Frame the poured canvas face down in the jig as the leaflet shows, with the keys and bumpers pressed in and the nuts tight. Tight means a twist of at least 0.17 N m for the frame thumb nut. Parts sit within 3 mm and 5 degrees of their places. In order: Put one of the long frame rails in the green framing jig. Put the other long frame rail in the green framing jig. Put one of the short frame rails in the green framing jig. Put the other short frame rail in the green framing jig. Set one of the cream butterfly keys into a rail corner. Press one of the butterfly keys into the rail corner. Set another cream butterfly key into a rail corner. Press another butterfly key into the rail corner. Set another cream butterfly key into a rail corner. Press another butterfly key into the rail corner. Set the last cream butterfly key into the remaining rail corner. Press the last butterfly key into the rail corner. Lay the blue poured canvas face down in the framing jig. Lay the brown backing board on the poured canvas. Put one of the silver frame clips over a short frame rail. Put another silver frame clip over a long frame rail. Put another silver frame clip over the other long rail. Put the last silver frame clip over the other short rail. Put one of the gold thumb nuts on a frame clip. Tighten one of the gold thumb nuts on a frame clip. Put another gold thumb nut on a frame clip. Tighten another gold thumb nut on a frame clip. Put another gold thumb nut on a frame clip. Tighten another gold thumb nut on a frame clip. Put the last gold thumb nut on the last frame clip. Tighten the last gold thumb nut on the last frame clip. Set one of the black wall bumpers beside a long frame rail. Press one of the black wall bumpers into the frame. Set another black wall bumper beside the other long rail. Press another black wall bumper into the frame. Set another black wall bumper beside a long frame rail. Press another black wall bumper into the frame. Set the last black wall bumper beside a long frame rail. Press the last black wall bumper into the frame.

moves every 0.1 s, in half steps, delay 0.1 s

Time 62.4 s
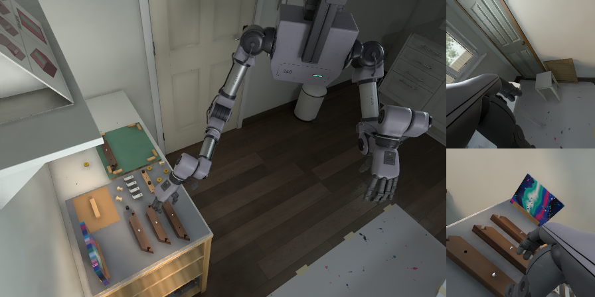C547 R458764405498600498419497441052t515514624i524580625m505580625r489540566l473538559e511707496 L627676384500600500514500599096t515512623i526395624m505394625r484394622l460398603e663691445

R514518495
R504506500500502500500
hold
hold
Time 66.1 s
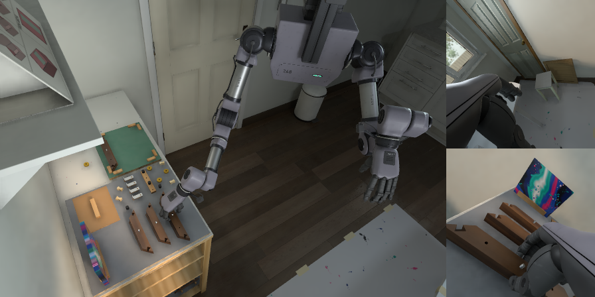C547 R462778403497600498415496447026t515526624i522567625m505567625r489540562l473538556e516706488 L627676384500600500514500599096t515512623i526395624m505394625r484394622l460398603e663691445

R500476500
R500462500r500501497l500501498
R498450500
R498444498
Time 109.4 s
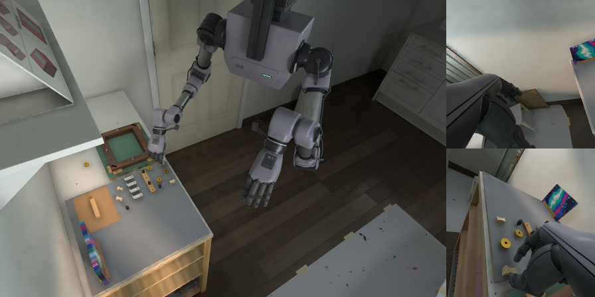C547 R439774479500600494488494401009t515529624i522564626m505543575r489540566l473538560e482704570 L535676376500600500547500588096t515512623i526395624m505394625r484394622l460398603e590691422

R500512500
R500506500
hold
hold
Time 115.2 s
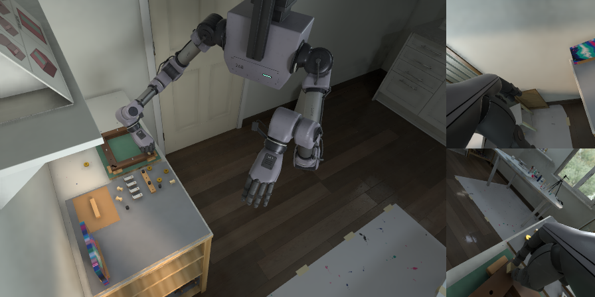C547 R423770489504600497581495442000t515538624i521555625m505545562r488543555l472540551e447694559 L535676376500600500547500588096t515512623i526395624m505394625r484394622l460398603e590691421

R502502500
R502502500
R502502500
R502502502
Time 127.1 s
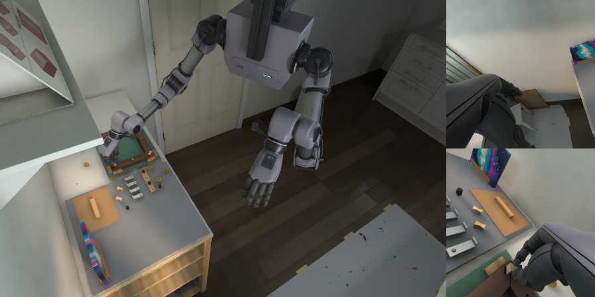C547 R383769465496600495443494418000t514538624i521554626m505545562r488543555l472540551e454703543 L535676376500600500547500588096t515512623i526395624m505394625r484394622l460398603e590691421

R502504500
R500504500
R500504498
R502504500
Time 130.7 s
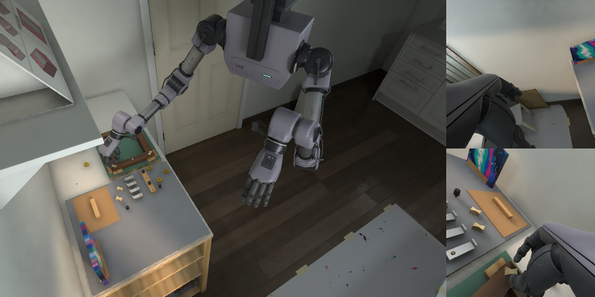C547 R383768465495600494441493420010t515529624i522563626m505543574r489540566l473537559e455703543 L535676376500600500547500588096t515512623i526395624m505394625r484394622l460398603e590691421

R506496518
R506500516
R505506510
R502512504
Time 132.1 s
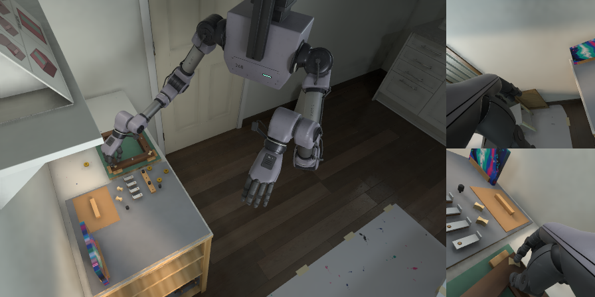C547 R385771468496600495441493420007t516531624i522563625m505543574r489540566l473537559e456703546 L535676376500600500547500588096t515512623i526395624m505394625r484394622l460398603e590691422

R504462481500502500500t499498500i500501500
R512454461500506500500t500499500
R522458439500506500500
R531478425500508500500
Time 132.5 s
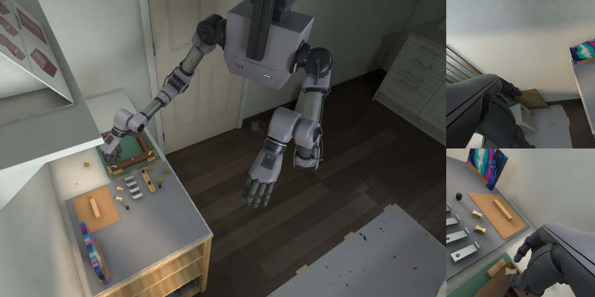C547 R386764464495600495439493421009t514529625i522563625m505543574r489540566l473537559e457704545 L535676376500600500547500588096t515512623i526395624m505394625r484394622l460398603e590691421

R532496416500510500500
R532518420502508498500
R527534431502508498500
R521536448500506500500
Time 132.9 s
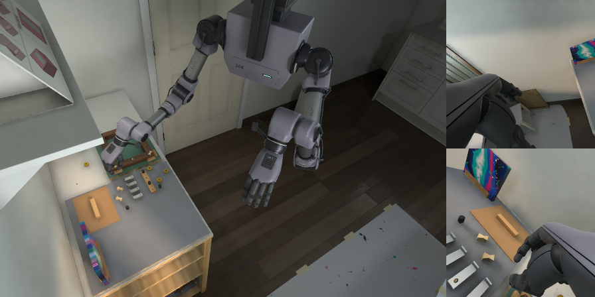C547 R393763448496600495434494425010t515529625i522564625m505543574r489540566l473537559e464708529 L535676376500600500547500588096t515512623i526395624m505394625r484394622l460398603e590691422

R515530466
R507518485
hold
hold
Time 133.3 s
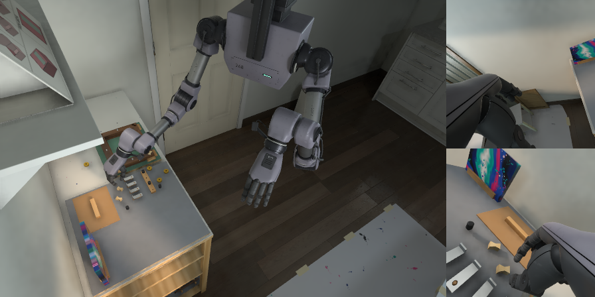C547 R396769439496600496432494427010t515529625i522564625m505543574r489540566l473537559e467708519 L535676376500600500547500588096t515512623i526395624m505394625r484394622l460398603e590691422

hold
hold
R500504496500502500500
R501512492
R501522488
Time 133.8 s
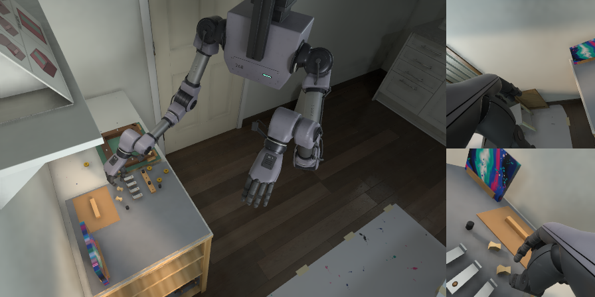C547 R396770439496600496432494427010t515529625i522564625m505543574r489540566l473537559e468708519 L535676376500600500547500588096t515512623i526395624m505394625r484394622l460398603e590691421

R501530490
R499530492
R502528496
R500518498
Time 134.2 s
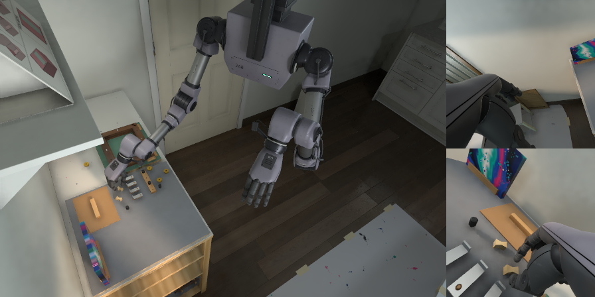C547 R396776437496600496432494427010t515529625i522564625m505543574r489540566l473537559e468707514 L535676376500600500547500588096t515512623i526395624m505394625r484394622l460398603e590691421

R500510500
hold
hold
R500500500t500503499i500499500
Rt500507499i499496500
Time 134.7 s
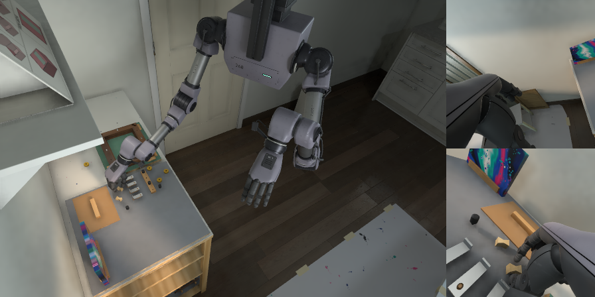C547 R396778437496600496432494427010t515529625i522564625m505543574r489540566l473537559e467707513 L535676376500600500547500588096t515512623i526395624m505394625r484394622l460398603e590691421

Rt500506500
Ri499495500
Rt500503500i499495500
Rt500505500i499495500
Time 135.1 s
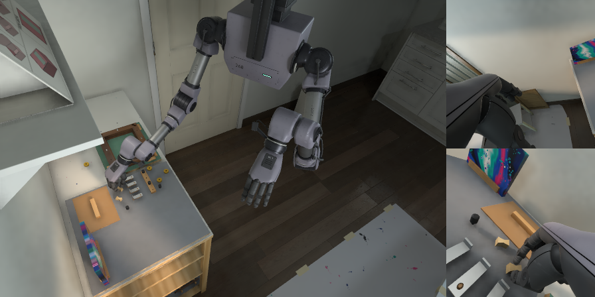C547 R396778437496600496432494427001t515535625i521559626m505543574r489540566l473537559e468707513 L535676376500600500547500588096t515512623i526395624m505394625r484394622l460398603e590691421

Rt500505500i499495500
Rt501501499i500498499
R500502500t501505498i499494497m500500499r500500499l500500499
Rt501510496i499490495m500500497r500500497l500500497
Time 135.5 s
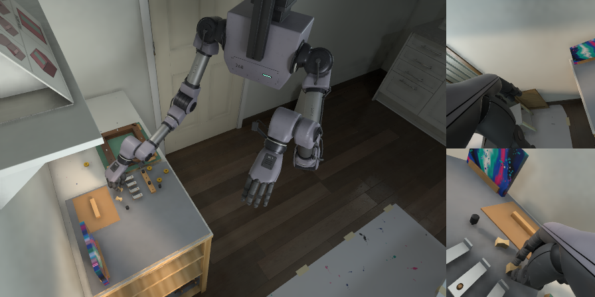C547 R396778437496600496432494427000t515537625i521556626m505543574r489540566l473537559e468707513 L535676376500600500547500588096t515512623i526395624m505394625r484394622l460398603e590691421

Rt501511496i499489496
Rm500500497r500500497l500500497
R500498500t503510497m500500497r500500497l500500498
R500496500m500500497l500500498
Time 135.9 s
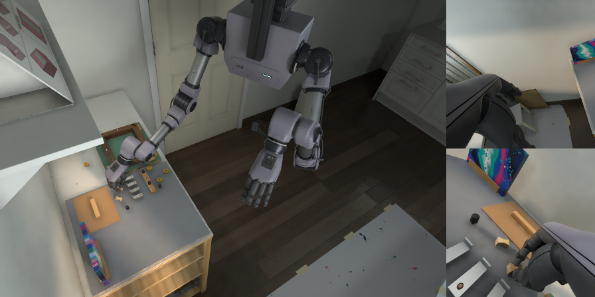C547 R396778437496600496432494427000t513538624i521555625m505543571r489540562l473538556e467707513 L535676376500600500547500588096t515512623i526395624m505394625r484394622l460398603e590691421

R500490502m500500497r500500497l500501498
R500476500
R500464500m500500497r500501497l500501498
R500450500
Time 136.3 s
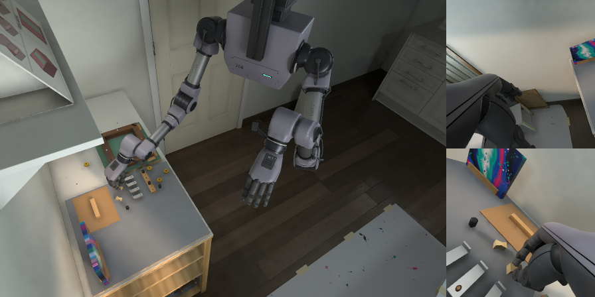C547 R396774437496600496432494427000t514538624i521554625m505543567r489540558l473538553e468707514 L535676376500600500547500588096t515512623i526395624m505394625r484394622l460398603e590691421

R502444502m500500497l500501498
R502452500m500501498r500501499
R500468500
R498482498
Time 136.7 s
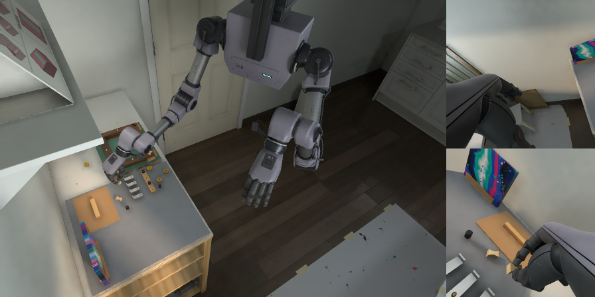C547 R397764437496600496432494427000t514538624i521554625m505544564r488542556l472539551e468708518 L535676376500600500547500588096t515512623i526395624m505394625r484394622l460398603e590691421

hold
hold
hold
R492494517500508500500
R482490536500520500500
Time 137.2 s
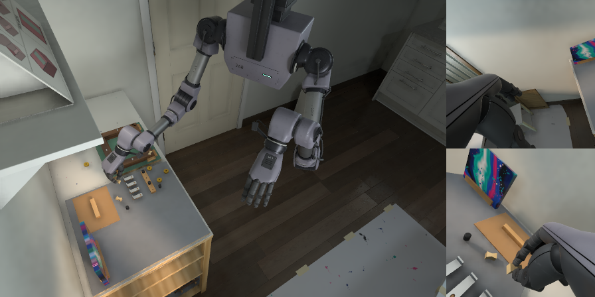C547 R396762437496600496432494427000t514538624i521554625m505544563r488542556l472539551e467708518 L535676376500600500547500588096t515512623i526395624m505394625r484394622l460398603e590691421

R466492564498534500500
R454496585498544500500
R449498596500548500500
R446500598500550500500
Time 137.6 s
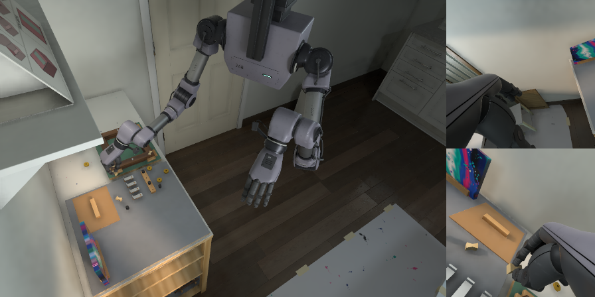C547 R390761449495600496417493445000t514538624i521554625m505544563r488542556l472539551e465708527 L535676376500600500547500588096t515512623i526395624m505394625r484394622l460398603e590691421

R449500594500550502500
R447500598502552502500
R449500596500550500500
R446500598500550500500t504510497m500501499r500501499l500501500
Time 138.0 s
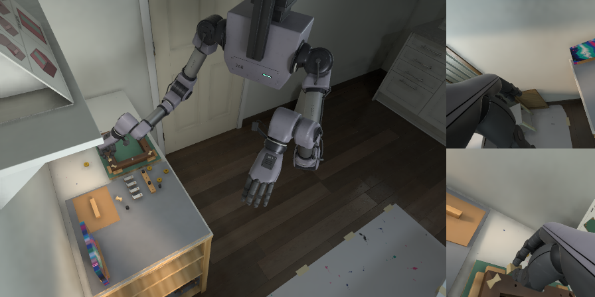C547 R378761471493600498402493480000t514538624i521554625m505544563r488542556l472539551e460706537 L535676376500600500547500588096t515512623i526395624m505394625r484394622l460398603e590691421

R446502598502552500500
R443504596502552502500
R445502592500550502500
R449502592500550500500
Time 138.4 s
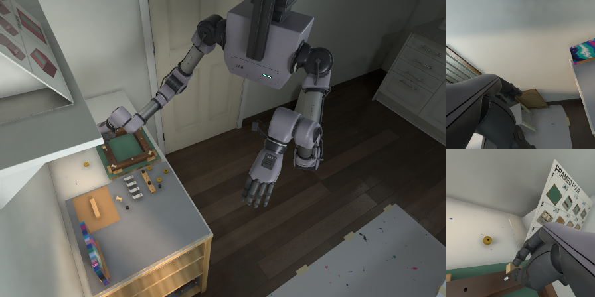C547 R366761492493600500402493518000t515538624i521555625m505545563r488543555l472540551e453702544 L535676376500600500547500588096t515512623i526395624m505394625r484394622l460398603e590691421

R452514585502548500500
R457528575502542500500
R468534558500532502500
R480532536500520502500
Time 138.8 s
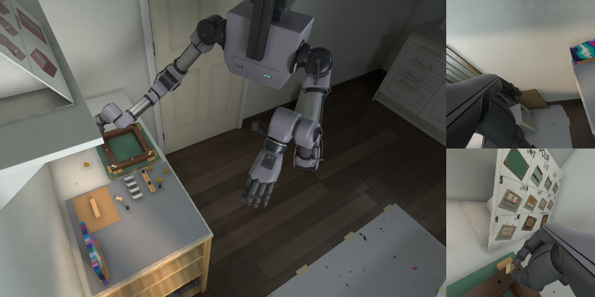C547 R356764510493600502414493551000t515538624i521555625m505545563r488543555l472540551e446698542 L535676376500600500547500588096t515512623i526395624m505394625r484394622l460398603e590691421

R493522515
R498508504502502500500
hold
hold
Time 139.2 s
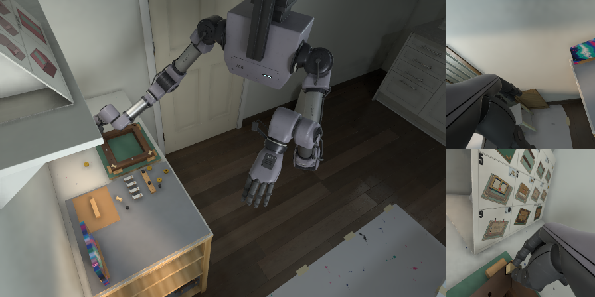C547 R353769515493600503419493558000t515538624i521555625m505545563r488543555l472540551e445697539 L535676376500600500547500588096t515512623i526395624m505394625r484394622l460398603e590691421

R502502498500498500500
R502504500
R502506500500498500500
R500506500
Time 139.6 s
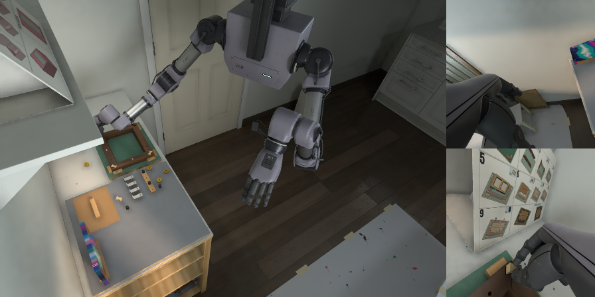C547 R353769515493600503419492558000t515538624i521555625m505545563r488543555l472540551e445697539 L535676376500600500547500588096t515512623i526395624m505394625r484394622l460398603e590691421

R500506498
R500504498
hold
hold
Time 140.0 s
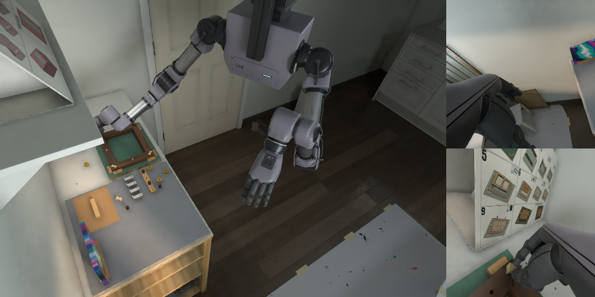C547 R353770515493600504418492557000t515538624i521555625m505545563r488543555l472540551e445698538 L535676376500600500547500588096t515512623i526395624m505394625r484394622l460398603e590691421

R502502502
R502502504
R500502504
hold
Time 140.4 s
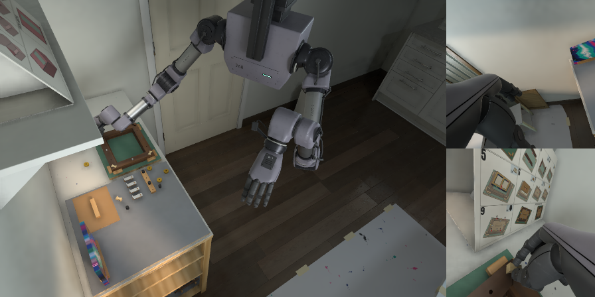C547 R353770516493600503418492557000t515538624i521555625m505545563r488543555l472540551e445698538 L535676376500600500547500588096t515512623i526395624m505394625r484394622l460398603e590691421

R498502500
hold
R500500498
R500500496
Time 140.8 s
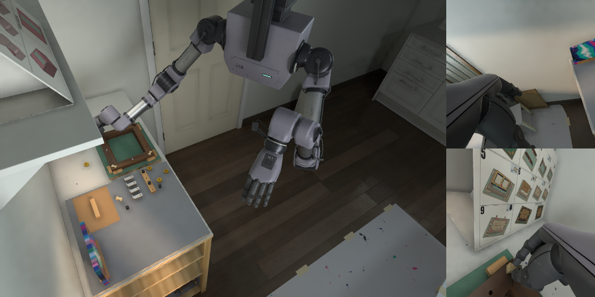C547 R353771516493600503418492557000t515538624i521555625m505545563r488543555l472540551e445698538 L535676376500600500547500588096t515512623i526395624m505394625r484394622l460398603e590691421

R500500498
hold
hold
hold
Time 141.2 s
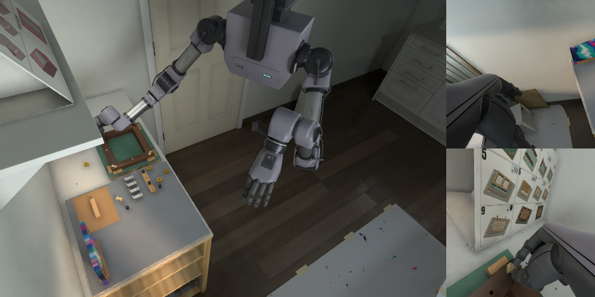C547 R353771515493600503418492557000t515538624i521555625m505545563r488543555l472540551e445698537 L535676376500600500547500588096t515512623i526395624m505394625r484394622l460398603e590691421

Rt502508498i499492497
Rt501503499i500497499
Rt500499500i500501500
hold
Rt500499500i500501500
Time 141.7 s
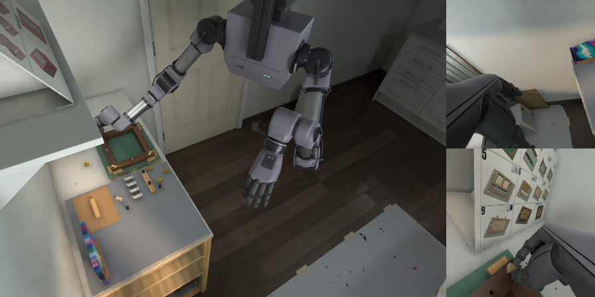C547 R353771515493600503418492557000t514537624i521556626m505545563r488543555l472540551e445698537 L535676376500600500547500588096t515512623i526395624m505394625r484394622l460398603e590691421

Ri500501500
Rt500497500i500503500
Rt501494500i501506500m500499503r500499503l500499502
Rt501495500m500498507r500497506l500499504
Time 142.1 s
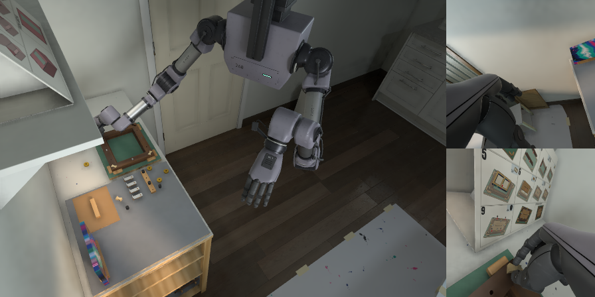C547 R353771515493600503418492557001t514535624i521558626m505545563r488543555l472540551e445698537 L535676376500600500547500588096t515512623i526395624m505394625r484394622l460398603e590691421

Rm500498507r500498507l500499504
Rm500500507r500499506l500499504
R502492500m500500505r500500504l500499504
R502486500r500500503l500499503
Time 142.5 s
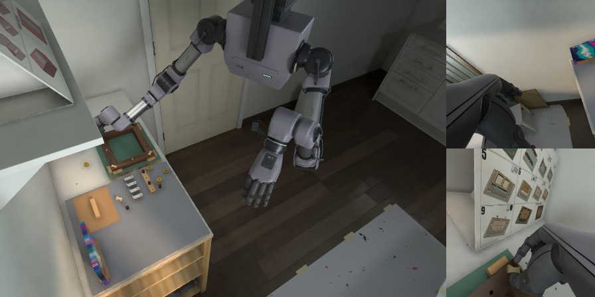C547 R353770515493600503418492557007t515531624i522563626m505543572r489540564l473539557e445698537 L535676376500600500547500588096t515512623i526395624m505394625r484394622l460398603e590691421

R504486498l500499502
R510490497
R516494494
R518498494
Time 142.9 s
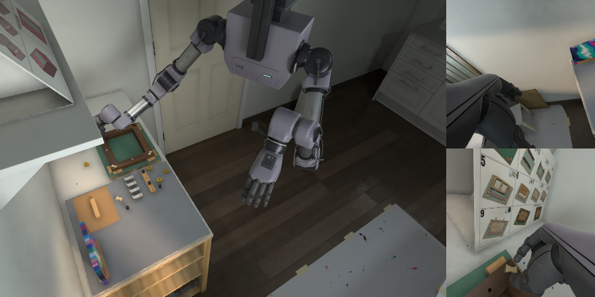C547 R355768515493600504418492557007t515531624i522563626m505543574r489540566l473538559e445698540 L535676376500600500547500588096t515512623i526395624m505394625r484394622l460398603e590691421

R512502495
R504508498
R500512498
R502516498
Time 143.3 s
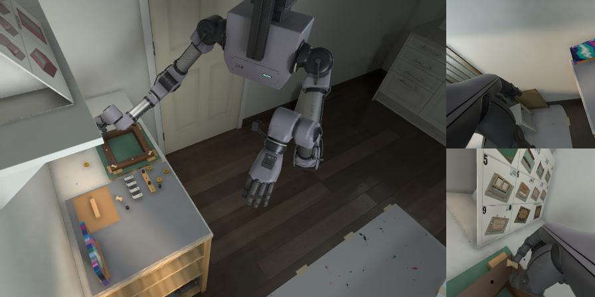C547 R357769514493600504418492557008t515531624i522563626m505543574r489540566l473538559e447699541 L535676376500600500547500588096t515512623i526395624m505394625r484394622l460398603e590691421

R504518498
R504516498
R502510498
hold
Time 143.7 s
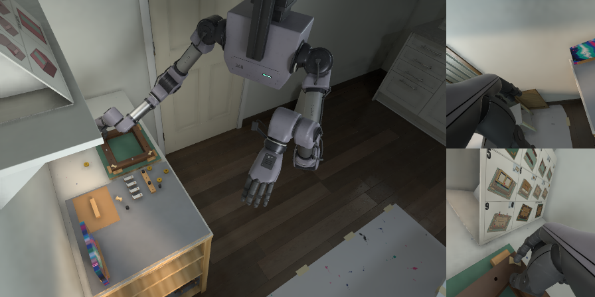C547 R357771514493600504418492557008t515530624i522562625m505543574r489540566l473538559e447699539 L535676376500600500547500588096t515512623i526395624m505394625r484394622l460398603e590691421

hold
R502500500
R502492498
R505472489500494500500
R512452477500488500500t500499500i500501500
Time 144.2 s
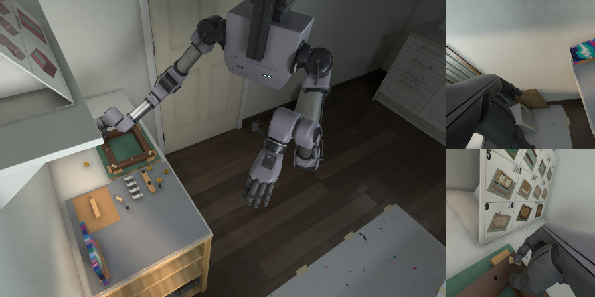C547 R357770513493600503418492557008t515530624i522563626m505543574r489540566l473538559e447699539 L535676376500600500547500588096t515512623i526395624m505394625r484394622l460398603e590691422

R523454453500476498500
R533464428500464498500
R543480409500458500500
R547496405500456500500
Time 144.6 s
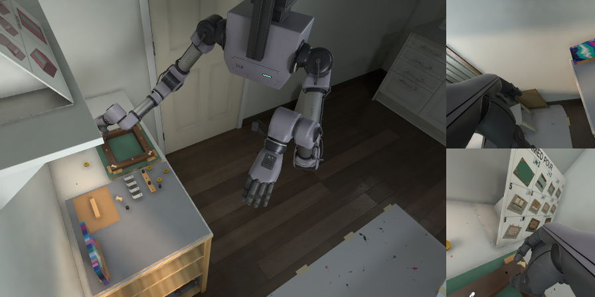C547 R363761501492600502408492539009t515529624i522564626m505543574r489540566l473538559e449700545 L535676376500600500547500588096t515512623i526395624m505394625r484394622l460398603e590691421

R548500401500454498500
R549500403500454498500
R547500403500452500500
R547500405498454500500
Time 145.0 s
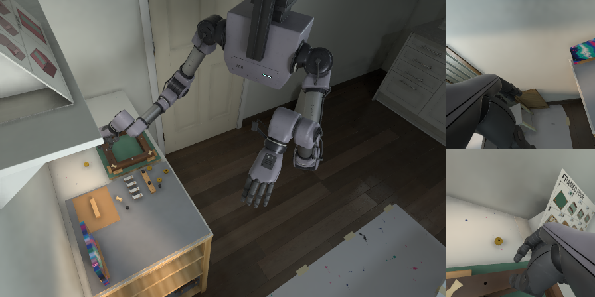C547 R373761480493600500400493505009t515529624i522564626m505543574r489540566l473538559e457705539 L535676376500600500547500588096t515512623i526395624m505394625r484394622l460398603e590691421

R545500405498454498500
R545502405500454498500
R544502401500452500500
R546504401498452500500
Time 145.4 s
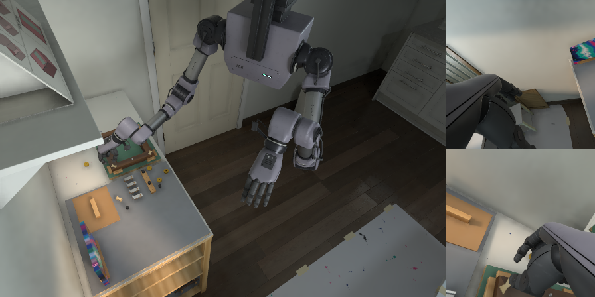C547 R383761459493600498405493471009t515529624i522564626m505543574r489540566l473538559e463708530 L535676376500600500547500588096t515512623i526395624m505394625r484394622l460398603e590691422

R546504401498452498500
R545504403500454498500
R541516407500458500500
R536532418500462500500
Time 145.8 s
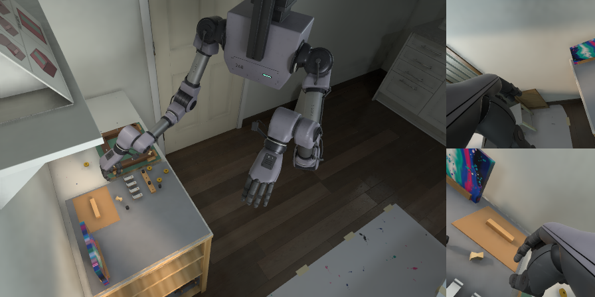C547 R393762437495600496421493439009t515529624i522564626m505543574r489540566l473538559e467708517 L535676376500600500547500588096t515512623i526395624m505394625r484394622l460398603e590691422

R528538441500472498500
R515530464498482498500
R507518485
R502506498500498500500
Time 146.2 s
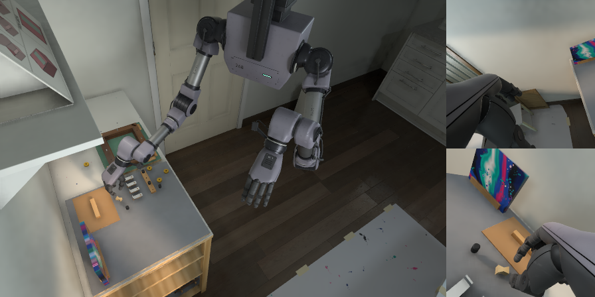C547 R398769426496600495433494426009t515529624i522564626m505543574r489540566l473538559e468705506 L535676376500600500547500588096t515512623i526395624m505394625r484394622l460398603e590691422

hold
hold
R500506496
R499514492
R501522488
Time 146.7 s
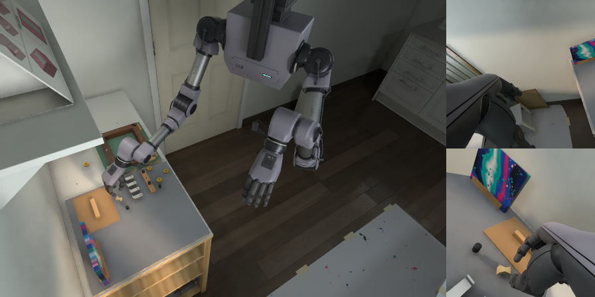C547 R398770426496600495434494426009t515529624i522564626m505543574r489540566l473538559e468705506 L535676376500600500547500588096t515512623i526395624m505394625r484394622l460398603e590691421

R503530490
R503532492
R500528496
R498518500
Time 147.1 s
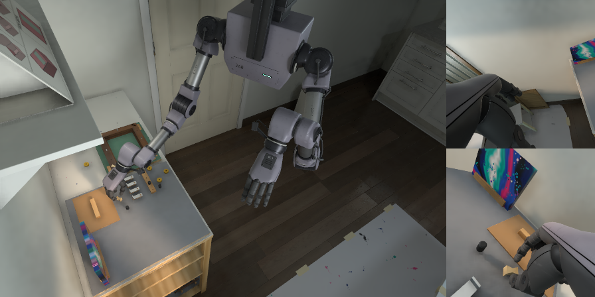C547 R399776423497600495433494426009t515529624i522564626m505543574r489540566l473538559e467703501 L535676376500600500547500588096t515512623i526395624m505394625r484394622l460398603e590691422

R500510502
hold
hold
Rt500502500i500498500
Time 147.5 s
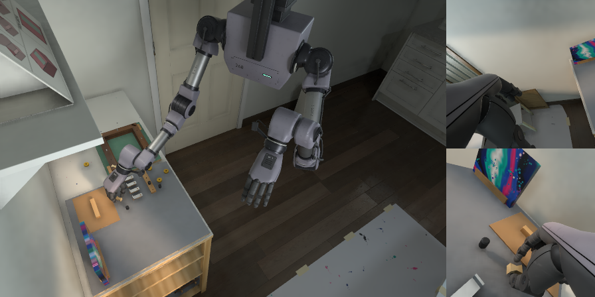C547 R399778423496600495433494426009t515529624i522564626m505543574r489540566l473538559e467703500 L535676376500600500547500588096t515512623i526395624m505394625r484394622l460398603e590691422

Rt500505500i499495500
Rt500505500
Rt500505500i499494500
Rt500504500i499494500
Rt500504500i499494500
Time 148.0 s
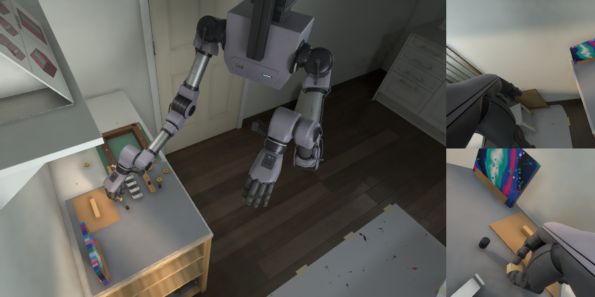C547 R399778423496600495433494426001t515534624i521558626m505543574r489540566l473538559e467703500 L535676376500600500547500588096t515512623i526395624m505394625r484394622l460398603e590691421

Rt500505500i499494500
Rt501503499i500495498
Rt501508497i499492496m500500498r500500498l500500499
Rt502512495i499488494m500500497r500500497l500500497
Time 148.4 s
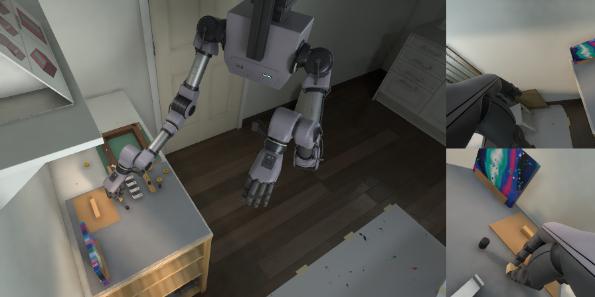C547 R399778423496600495433494426000t515536625i521554627m505543574r489540566l473538559e467703500 L535676376500600500547500588096t515512623i526395624m505394625r484394622l460398603e590691421

Ri499489495m500500497r500500497
Rm500500497r500500497l500500498
Ri499489496m500500497r500500497l500500498
R500496500m500500497r500500497l500500498
